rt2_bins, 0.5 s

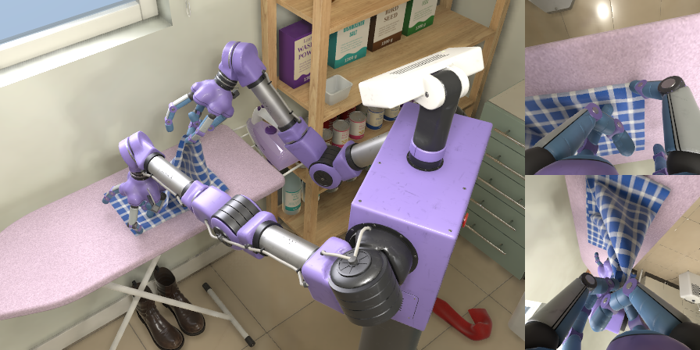R 685 -150 246, 41 46 -79, -62 77 12, 0, tips 0 4 170, -26 0 113, -1 19 181, -59 0 179. L 766 7 18, 7 1 -100, -14 99 0, 45, tips 0 54 179, -25 0 114, 0 -11 179, -139 0 161. Camera -71 834 1255, 34 -64 -69, -89 -45 -2

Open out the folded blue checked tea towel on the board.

0 128 128 128 128 128 128 255 128 128 128 128 128 128 128 128 128 128 128 128 128 128 128 128 128 128 216 128 112 132 128 128 128 128 128 128 128 128 128
